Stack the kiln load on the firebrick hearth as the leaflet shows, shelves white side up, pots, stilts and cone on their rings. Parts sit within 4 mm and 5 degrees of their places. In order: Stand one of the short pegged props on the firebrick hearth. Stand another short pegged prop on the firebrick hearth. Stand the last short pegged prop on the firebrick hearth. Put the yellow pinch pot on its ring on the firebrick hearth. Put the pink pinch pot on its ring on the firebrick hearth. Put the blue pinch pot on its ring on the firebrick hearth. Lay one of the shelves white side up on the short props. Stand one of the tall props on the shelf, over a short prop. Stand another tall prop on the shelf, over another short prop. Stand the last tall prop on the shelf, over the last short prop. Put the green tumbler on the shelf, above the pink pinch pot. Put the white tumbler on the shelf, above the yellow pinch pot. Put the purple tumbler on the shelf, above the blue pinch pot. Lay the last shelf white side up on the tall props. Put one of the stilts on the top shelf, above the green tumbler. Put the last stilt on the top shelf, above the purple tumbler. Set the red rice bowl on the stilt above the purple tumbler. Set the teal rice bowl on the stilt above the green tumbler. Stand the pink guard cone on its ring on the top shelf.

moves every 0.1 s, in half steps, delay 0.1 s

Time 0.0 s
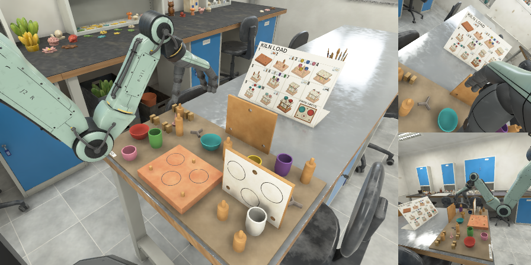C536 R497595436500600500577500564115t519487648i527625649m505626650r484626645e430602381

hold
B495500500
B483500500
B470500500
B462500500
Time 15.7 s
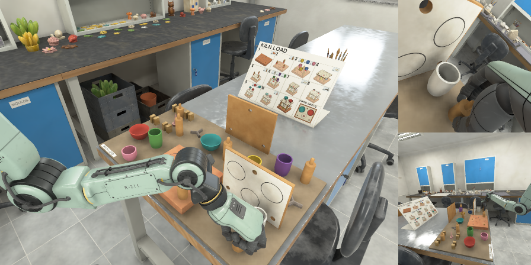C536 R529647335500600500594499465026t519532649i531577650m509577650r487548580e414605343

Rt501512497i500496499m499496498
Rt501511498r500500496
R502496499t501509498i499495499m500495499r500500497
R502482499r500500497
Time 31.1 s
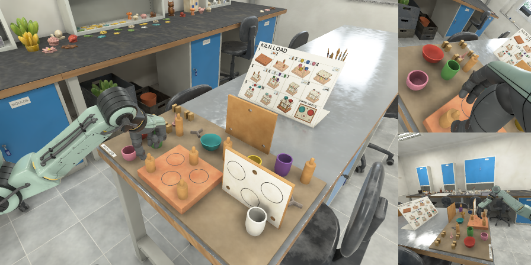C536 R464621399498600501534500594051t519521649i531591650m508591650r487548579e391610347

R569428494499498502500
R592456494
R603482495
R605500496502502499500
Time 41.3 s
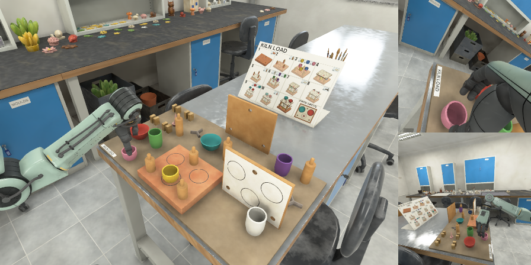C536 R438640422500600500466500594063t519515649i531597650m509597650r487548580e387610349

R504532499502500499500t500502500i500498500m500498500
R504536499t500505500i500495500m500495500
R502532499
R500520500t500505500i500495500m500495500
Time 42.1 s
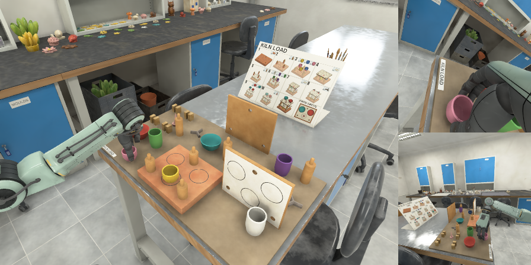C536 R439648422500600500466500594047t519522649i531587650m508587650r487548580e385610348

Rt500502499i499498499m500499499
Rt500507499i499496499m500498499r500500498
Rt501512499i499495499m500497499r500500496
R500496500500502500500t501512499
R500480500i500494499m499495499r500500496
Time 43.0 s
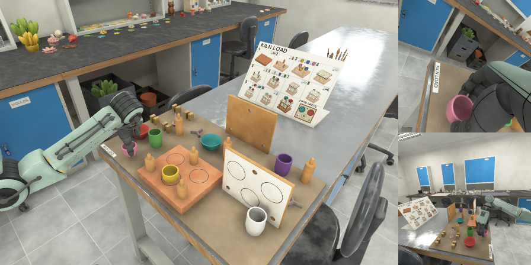C536 R444638421501600499474501597044t519523649i531587650m508586650r487548573e390610350

R588442487498536492500r500501497
R589456484500536492500
R587472485504536491500r500501497
R575492484504536493500
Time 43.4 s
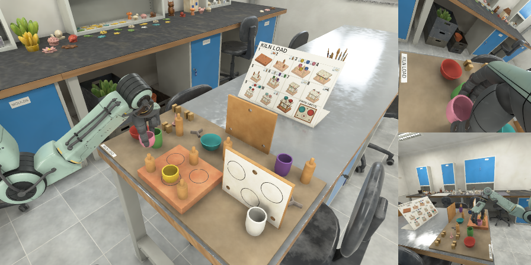C536 R461628419505600498498502600044t519523649i531587650m508586650r487550570e397609353

R561508482503536497500
R549516482503538503500m501496499r500502499
R542520481504538505500
R537526483502534506500
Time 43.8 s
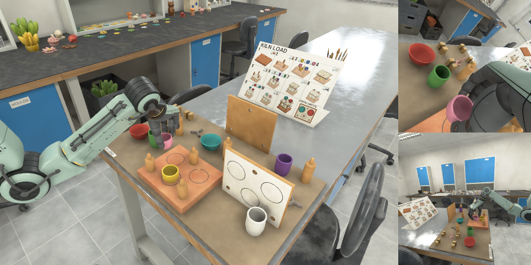C536 R476628414504600499530499595044t519523649i531587650m508586650r486551568e399608352

R531530485502532506500
R522534489501524504500
R511532495501514502500
R503520497
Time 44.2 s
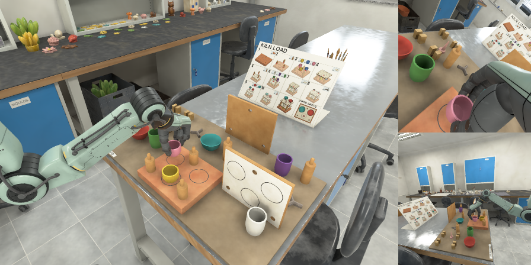C536 R482635411500600500549500587044t519523649i531587650m508586650r486552568e398609351

hold
R498502501
hold
hold
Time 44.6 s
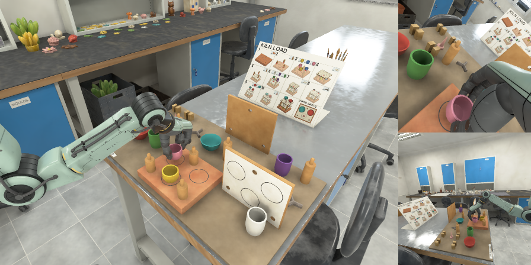C536 R482637411500600500550500587044t519523649i531587650m508586650r486552568e397609351

hold
R500506500
R502514499
R502516499498500501500
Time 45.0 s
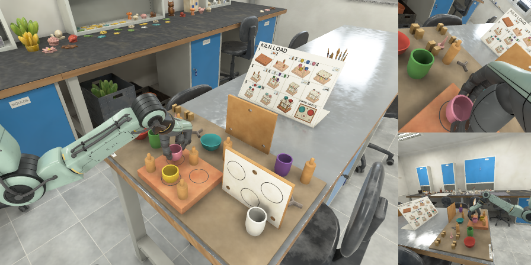C536 R482638411500600500550500587044t519523649i531587650m508586650r486552568e397609351

R502514501t501508499i499495499m500497499
R501508502t500503500i500498500m500499500
Rt500499500i500501500m500501500
hold
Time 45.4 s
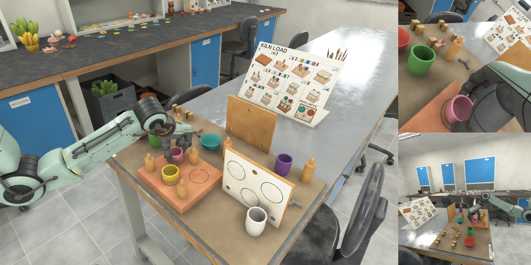C536 R483640411500600499550501587045t519522649i531587650m508586650r486552568e397609351

Rt500499500i500501500m500501500
Rt500499500i500501500m500501500
Rt500497500i500503500m500503500
Rt500494500i500507500m500508500r500498503
Ri499508500m500508500r500497507
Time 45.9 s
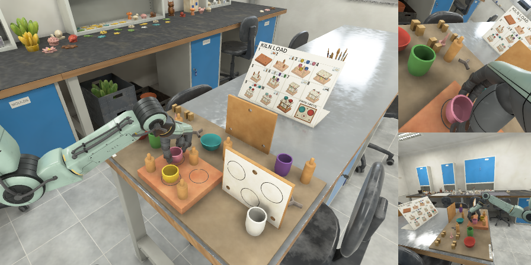C536 R483640411500600499550501587051t519520649i531590650m508589650r486552568e397609351

Rt500497500i499505500r500497508
Rr500498508
hold
Rr500500503
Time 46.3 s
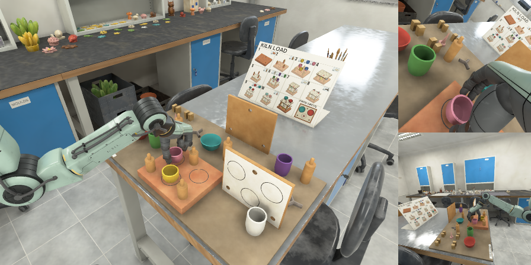C536 R483640411500600499550501587061t519515649i531596650m508596650r487548578e397609351

Rr500500502
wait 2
R500482500
R500464500500502500500i500501500m500501500
R510452499499508498500
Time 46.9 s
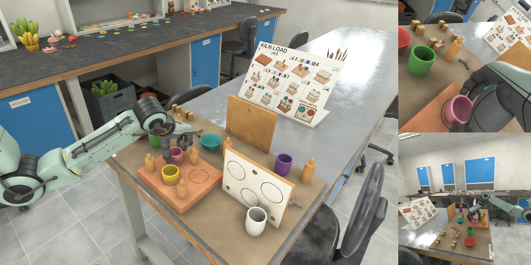C536 R483639411500600499550501587062t519515649i531596650m508596650r487548580e397609351

R522448498498514499500
R541452498498522499500
R557460496495530497500
R565466494495534497500
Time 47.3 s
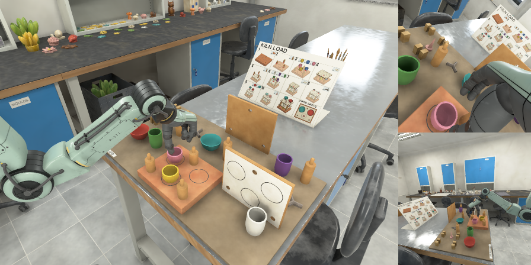C536 R488628411501600498559501581062t519515649i531597650m508597650r487548580e402608354

R567468493495536497500
R566472489495536497500
R569474488494534495500
R575480484493534496500
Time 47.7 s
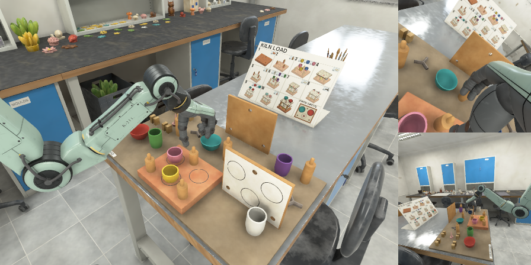C536 R502621409501600494579503562062t519515649i531597650m508597650r487548580e412604359

R579484479493534496500
R583494471493534496500
R584502467494534495500
R579514462493536496500
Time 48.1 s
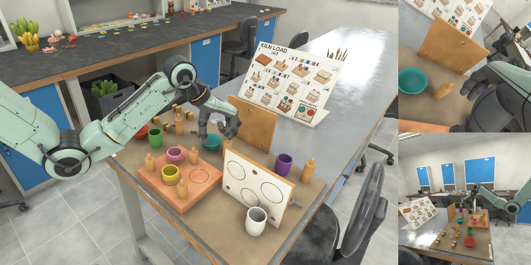C536 R520618404500599489592504539062t519515649i531597650m508597650r487548580e424599363

R571522458493536498500
R558528462493534498500
R544530466493534496500
R533530470493534496500
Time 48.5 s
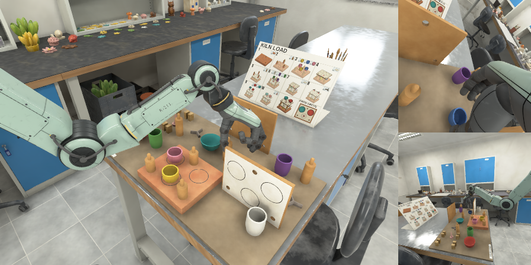C536 R535622395497599485599505512062t519516649i531597650m508597650r487548580e433593365

R526528474493534498500
R522528477493534498500
R519530478493534498500
R515530479493534498500
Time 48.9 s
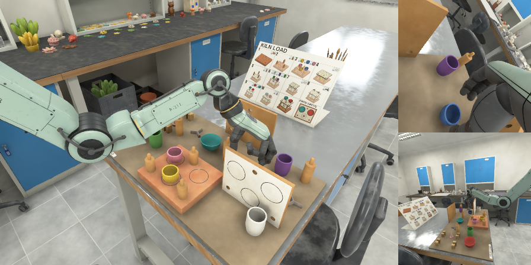C536 R542629389493598481598503482062t519515649i531597650m508597650r487548580e439588369

R513530480493534498500
R511530482493532498500
R508530485494528500500
R505528490496522499500
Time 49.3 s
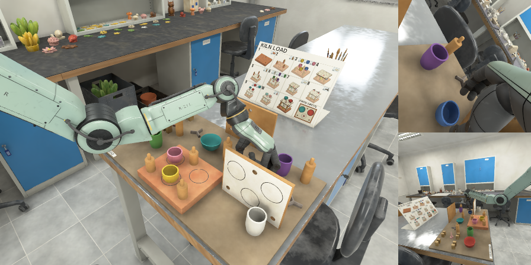C536 R545635385489597479592501460062t519515649i531597650m508597650r487548580e443584371

R503522495498514499500
R499514498498506499500
hold
hold
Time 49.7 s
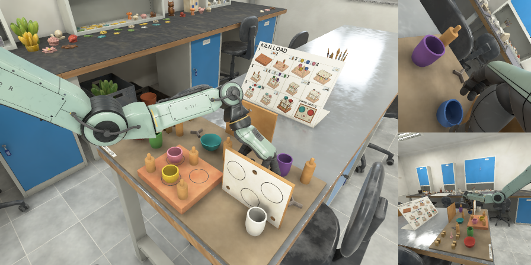C536 R545640383487597478586500450062t519515649i531597650m508597650r487548580e446581373

hold
R500516500
R502534499501500502500t501502500i500498500m500498500
R500540500t501505500i500495500m500495500
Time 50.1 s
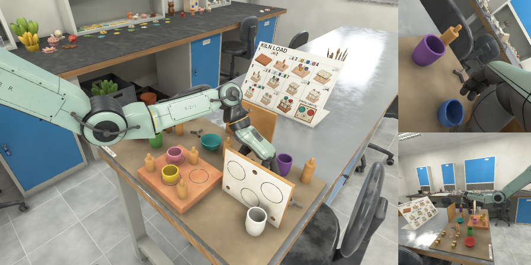C536 R545641383487597477586500450062t519515649i531597650m508597650r487548580e446581373

R500534500m500495500
R500520500t500505500i500495500m500495500
R500504500t500504500i500494500m500495500
Rt500504500i500494500m500495500
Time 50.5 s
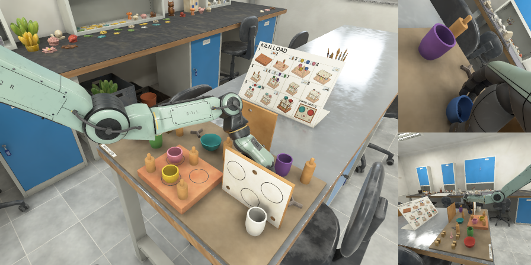C536 R545648383486596477586501450053t520520649i531592650m508592650r487548580e447580373

Rt500504500i500494500m500495500
Rt500500499i500499500m500495500
Rt500502499i500498499m500499499
Rt500507499i500496499m500498499r500500499
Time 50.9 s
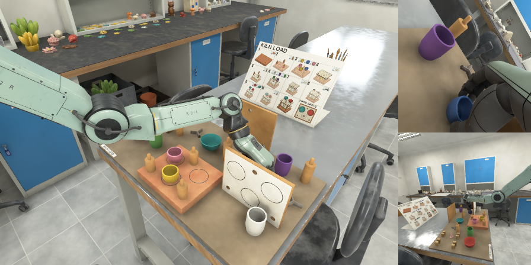C536 R545648383486597478586500450047t520521649i531587651m508587650r487548580e447580373

Rt500512499i500495499m500497499r500500496
R500496500t500512498i499494499m500496499
R499480498m500495499r500500496
R498462501502498499500t501511498i499493499r500500497
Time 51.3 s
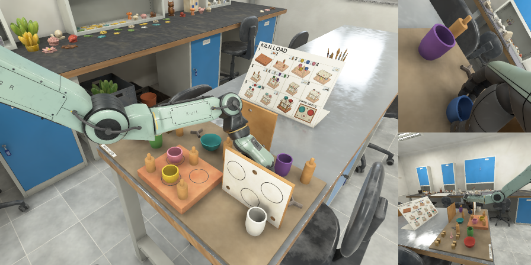C536 R545647383486597478586500450045t519523649i531587650m508587650r487548576e446580373

R487450514502488499500r500500497
R477444528502480501500r500500497
R464444542502474501500r500501497
R453448553503468503500
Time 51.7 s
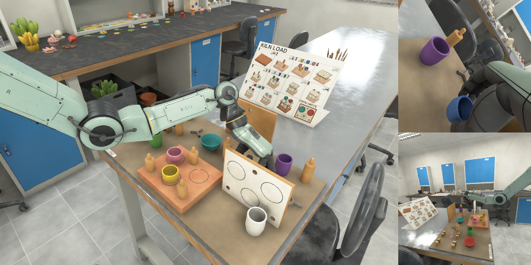C536 R543638386489597478590501457045t520523648i531587650m508587650r487548573e442585372

R445446562502470501500r500501497
R441440563504478499500
R437434548502490499500
R433426526500500500500r500501498
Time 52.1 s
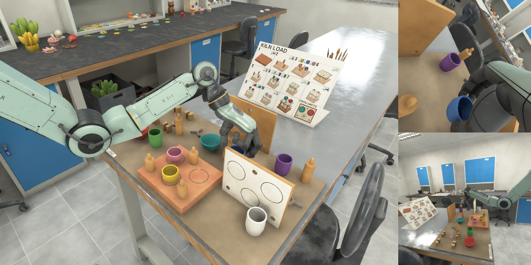C536 R530623400494598479598501478045t520523648i531587650m508587650r487549569e431592374

R430424502498504501500
R427426478496502501500
R427460463494496502500r500502499
R429508456495494504500
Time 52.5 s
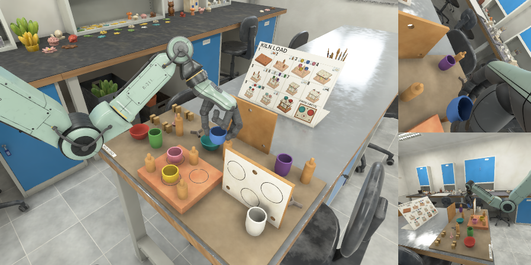C536 R514607399496597478597499478045t520523648i531587650m508587650r487550568e423596373

R446556464495494504500
R469588478497496503500
R485600490499498502500
R492598494
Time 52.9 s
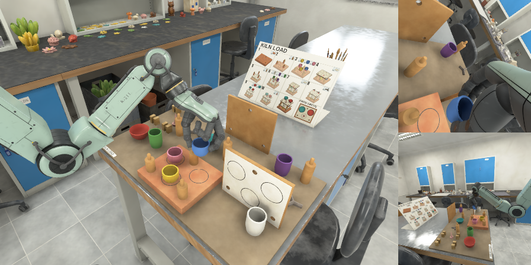C536 R504618392496597475598499482045t520523648i531587650m508587650r487552567e413602366

R497580497
R498554499
R498530501
hold
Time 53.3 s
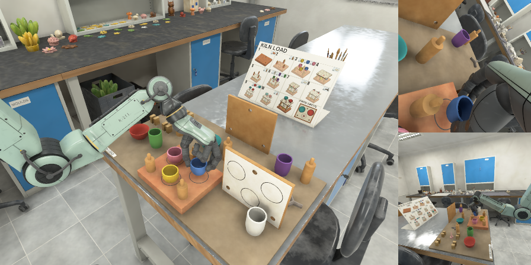C536 R503636391495597474598500482045t520523648i531587650m508587650r487552567e407605362

hold
hold
R499500498
R500506500499500498500
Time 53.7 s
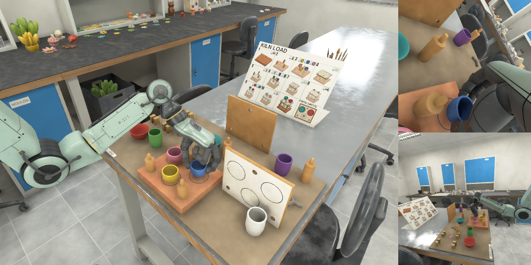C536 R503637392495597475598500482045t520523648i531587650m508587650r487552567e407605362

R500514500501500498500
R500516500
R500516500t501508499i499495499m500496499
Rt500503500i500498500m500499500
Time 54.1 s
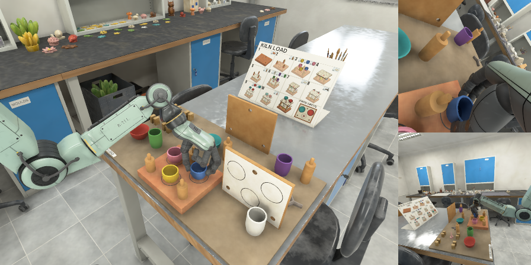C536 R503640392496597475598499482045t520523648i531587650m508587650r487552567e406606361

R500502500t500499500i500501500m500501500
hold
Ri500501500m500501500
Rt500499500i500501500m500501500
Rt500497500i500503500m500503500
Rt500493500i500509500m500508500r500498504
Ri500508500r500498506
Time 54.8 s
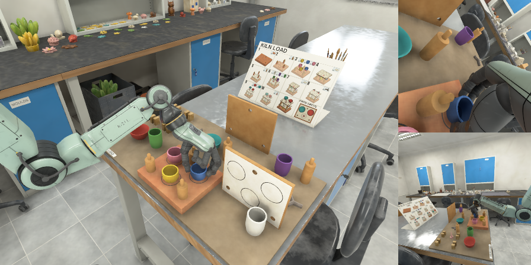C536 R503641392496597475598499482051t519520649i531590650m509590650r487552567e405606361

Rt500497500i500505500r500499506
Rr500499507
Rt500501500r500499506
Rr500498505
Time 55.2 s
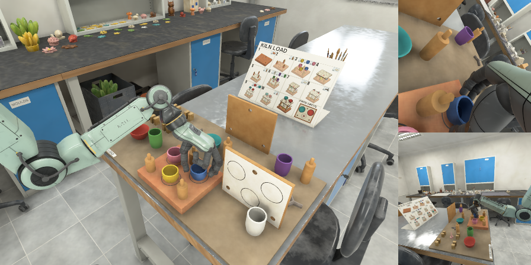C536 R503641392496597475598499482062t519515649i531596650m509596650r487550574e405606361

Rr500499503
hold
Rr500500501
hold
R500496500
R500480500
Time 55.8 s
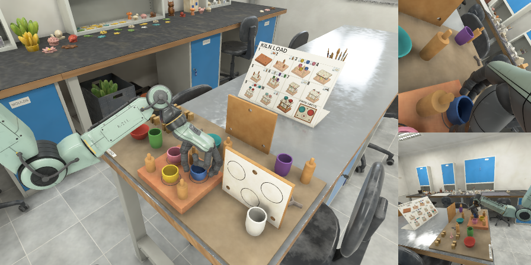C536 R503641392496597475598499482061t519516649i531596650m509596650r487548579e405606361

R500462500499498498500t500502500i500498500m500498500
R496444501498490499500t500506500i500495500m500494500
R491434505496482499500t500509500i500491500m500491500
R488442510496472499500t500511500i500489500m500489500
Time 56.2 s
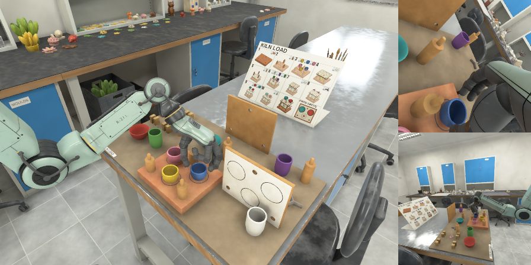C536 R503631392499597474599498487055t519519649i531593650m509592650r487548580e406606361

R487456514494466500500t500511500i500489500m500489500
R488464516493464498500t500509500i500494500m500494500
R489466518496464499500t500502500i500495500m500496500
R491468519498464501500t500502500
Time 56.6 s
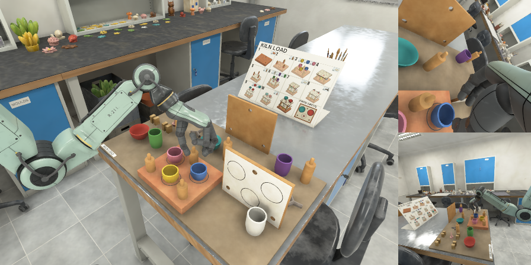C536 R501622394506595471599496510033t520530649i531582650m509581650r487548580e404606361

R497468524501464502500t500501499i499496499m500497499
R508464535507466504500t500501500i499500500m500499500
R524458541512468507500t500501500
R547452540520474513500i500501500
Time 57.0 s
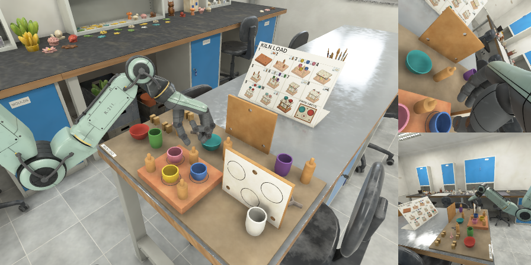C536 R500614400513596474593497537028t520532648i530578650m509579650r487548580e406606361

R567450528526482517500
R578450490524484518500
R577452448522482517500
R564456419516478512500
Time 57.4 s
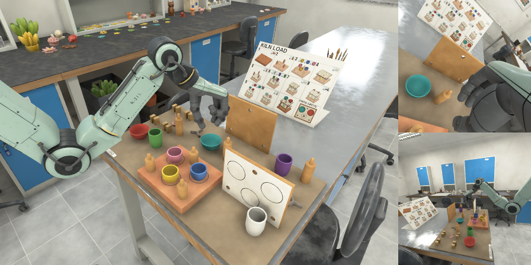C536 R515603405504600493584501554028t520532649i530579650m509579650r487548580e429596362

R549468404510476505500
R538490403505478503500
R529510414502480501500
R520528446502486499500
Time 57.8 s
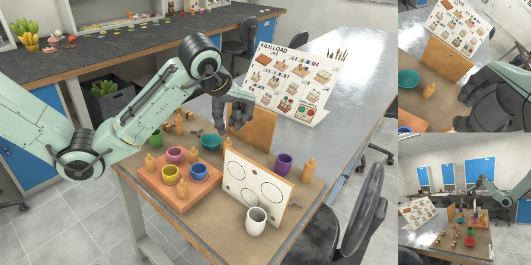C536 R525598387500600500575501566028t520532649i530579650m509579650r487548580e438592353

R508536479500494500500
R501524496
hold
R498500501499500498500
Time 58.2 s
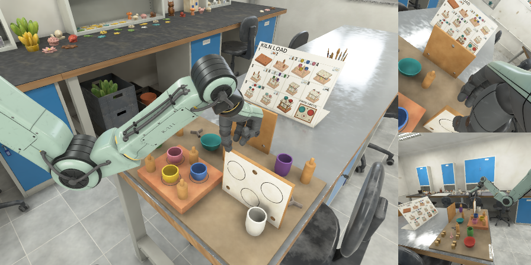C536 R527603380499600500570500571028t520532649i530579650m509579650r487548580e438592348

hold
R500502500
R500514500
R500530500
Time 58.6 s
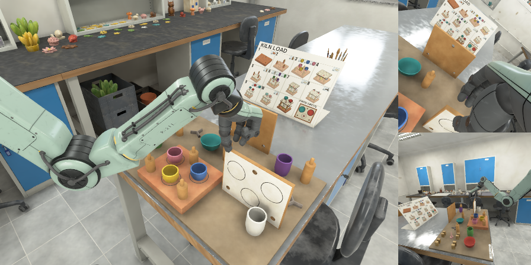C536 R527604380500600500570500572028t520532649i530579650m509579650r487548580e437593349

R500540500
R500540500t500501500i500499500m500498500
R500538500t500505500i500496500m500494500
R500532500
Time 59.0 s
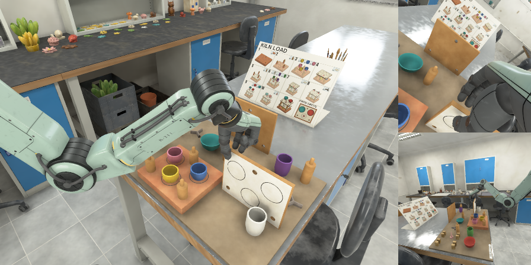C536 R527611380500600500570500572028t520532649i530579650m509579650r487548580e434595348

R500518500t500504500i500496500m500494500
Rt500504500i500495500m500494500
Rt500504500m500494500
Ri500495500m500494499
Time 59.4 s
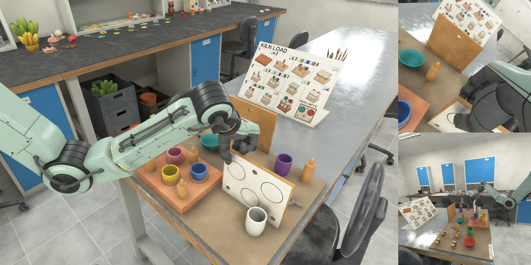C536 R527616380500600500570500572016t520538649i530574650m509572650r487548580e433596348

Rt500504500i500495500m500494499
Rt500504500i500495500m500494500
Rt500499500i500495500m499500500
Ri500495500
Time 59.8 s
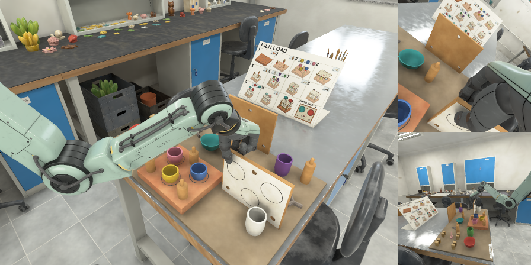C536 R527616380500600500570500572008t520540649i531568650m509566651r487548580e433596348

Ri500495500
Rt501514496i499496498m500492497r500500499
Rt502525492i498493496m499487495r500500496
Rt503532488i497489494m499485493
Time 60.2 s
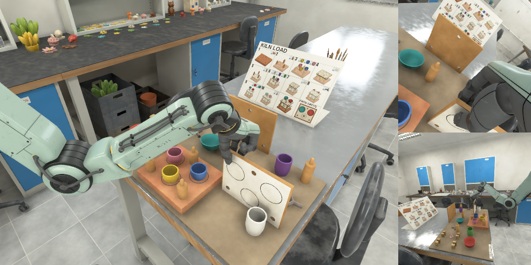C536 R527616380500600500570500572007t520539649i531565651m508566650r487548579e433596348

R500496500t503529489r500500496
R505482494r500500497
R510464491r500500497
R513444488r500501497
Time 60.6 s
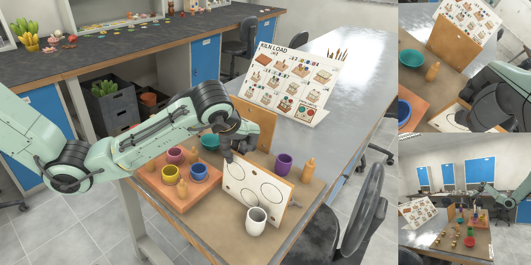C536 R528614379500600500570500572004t520542648i530565650m508565650r487549574e435595348

R513434486m498485492r500501497
R513426486
R514426485r500501497
R513426488
